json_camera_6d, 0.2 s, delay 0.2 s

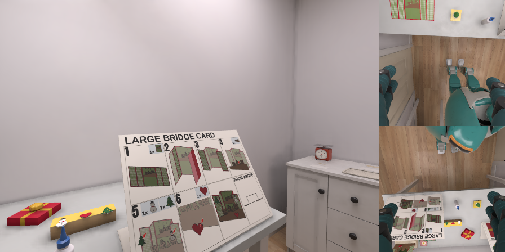R -3 -202 103, -1 100 5, -85 2 -53, 126, tips 0 -75 146, 12 74 147, -12 74 147. L -338 -156 -5, -1 100 5, 85 -2 53, 126, tips 0 75 145, 12 -74 147, -12 -74 147. Base. Head -32 2. Camera 302, 0 -100 -4
{"right": {"position": [-0.003, -0.202, 0.103], "rotation": [0.530, 0.048, -0.847, -0.848, 0.020, -0.529], "gripper": 0.126, "thumb": [0.000, -0.075, 0.146], "index": [0.012, 0.074, 0.147], "middle": [-0.012, 0.074, 0.147]}, "left": {"position": [-0.338, -0.156, -0.005], "rotation": [-0.531, -0.047, 0.846, 0.848, -0.022, 0.530], "gripper": 0.126, "thumb": [0.000, 0.075, 0.145], "index": [0.012, -0.074, 0.147], "middle": [-0.012, -0.074, 0.147]}, "base": [0.000, 0.000, 0.000], "head": [-0.559, 0.036]}

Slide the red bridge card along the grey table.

{"right": {"position": [-0.007, -0.201, 0.108], "rotation": [0.530, 0.029, -0.848, -0.848, 0.017, -0.530], "gripper": 0.126, "thumb": [0.000, -0.075, 0.146], "index": [0.012, 0.074, 0.147], "middle": [-0.012, 0.074, 0.147]}, "left": {"position": [-0.340, -0.152, -0.001], "rotation": [-0.530, -0.031, 0.848, 0.848, -0.019, 0.529], "gripper": 0.126, "thumb": [0.000, 0.075, 0.145], "index": [0.012, -0.074, 0.147], "middle": [-0.012, -0.074, 0.147]}, "base": [0.000, 0.000, 0.000], "head": [-0.557, 0.035]}
